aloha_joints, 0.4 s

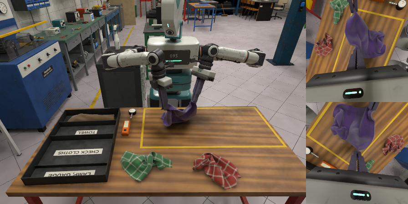R joints 100 25 -82 84 -80 93 -62, 508 -68 1008, 6 16 -98, 83 54 14, 5. L joints 97 43 -76 118 -87 86 13, 437 92 1008, 26 -26 -93, -88 -46 -12, 3. Torso joints 311. Base. Camera 1299 -106 1535, -85 -2 -53, -1 100 -2
[1.700, 0.750, -1.328, 2.057, -1.523, 1.493, 0.219, 0.02, 1.753, 0.438, -1.430, 1.470, -1.396, 1.631, -1.089, 0.04, 0.311, 0.000, 0.000, 0.000]

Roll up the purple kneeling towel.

[1.747, 0.730, -1.285, 1.976, -1.479, 1.540, -0.011, 0.00, 1.801, 0.544, -1.383, 1.604, -1.381, 1.611, -0.849, 0.00, 0.311, 0.000, 0.000, 0.000]
